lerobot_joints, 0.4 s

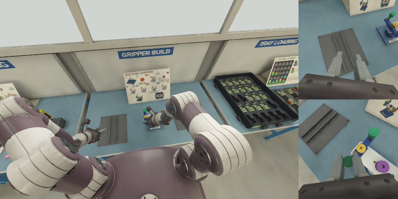R joints -9 -1 93 76 126 31 15, 390 -42 142, 40 48 -78, 77 -64 0, 25. L joints 42 13 54 119 -65 -44 172, 341 256 200, 58 -31 -75, -48 -88 -1, 32. Torso joints 913. Base. Camera 15 -10 901, 60 -9 -80, -15 -99 0
{"right_j1.pos": -9.2, "right_j2.pos": -1.1, "right_j3.pos": 92.9, "right_j4.pos": 76.4, "right_j5.pos": 126.0, "right_j6.pos": 30.7, "right_j7.pos": 15.5, "right_grip.pos": 26, "left_j1.pos": 42.3, "left_j2.pos": 13.0, "left_j3.pos": 54.2, "left_j4.pos": 118.5, "left_j5.pos": -64.8, "left_j6.pos": -43.7, "left_j7.pos": 171.5, "left_grip.pos": 34, "t1.pos": 912.9, "forward.pos": 0.0, "left.pos": 0.0, "turn_left.pos": 0.0}

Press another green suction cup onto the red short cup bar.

{"right_j1.pos": -9.1, "right_j2.pos": -3.2, "right_j3.pos": 91.4, "right_j4.pos": 79.2, "right_j5.pos": 124.9, "right_j6.pos": 30.2, "right_j7.pos": 16.7, "right_grip.pos": 42, "left_j1.pos": 42.3, "left_j2.pos": 13.0, "left_j3.pos": 54.3, "left_j4.pos": 118.5, "left_j5.pos": -64.8, "left_j6.pos": -43.7, "left_j7.pos": 171.5, "left_grip.pos": 34, "t1.pos": 913.0, "forward.pos": -0.1, "left.pos": 0.0, "turn_left.pos": 0.0}
